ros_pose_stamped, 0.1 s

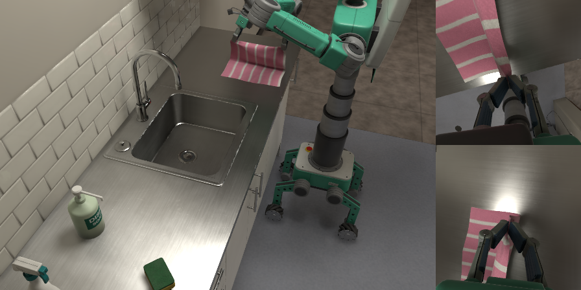R 574 -42 128, 36 21 -91, -4 -97 -24, 3. L 319 -34 135, 7 -7 -99, -5 -100 7, 3. Base. Camera 55 1718 1124, 24 -69 -69, -95 -32 -1
right_pose: {position: {x: 0.5744, y: -0.0422, z: 0.1282}, orientation: {x: -0.976, y: 0.041, z: -0.179, w: 0.113}}
right_gripper: {position: 0.0032}
left_pose: {position: {x: 0.3193, y: -0.0342, z: 0.1348}, orientation: {x: 0.998, y: -0.025, z: 0.037, w: 0.036}}
left_gripper: {position: 0.0031}
base: {forward: 0.0000, left: 0.0000, turn_left: 0.000}

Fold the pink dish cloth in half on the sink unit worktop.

right_pose: {position: {x: 0.5736, y: -0.0681, z: 0.1337}, orientation: {x: -0.977, y: 0.041, z: -0.177, w: 0.113}}
right_gripper: {position: 0.0000}
left_pose: {position: {x: 0.3184, y: -0.0600, z: 0.1405}, orientation: {x: 0.998, y: -0.025, z: 0.037, w: 0.037}}
left_gripper: {position: 0.0044}
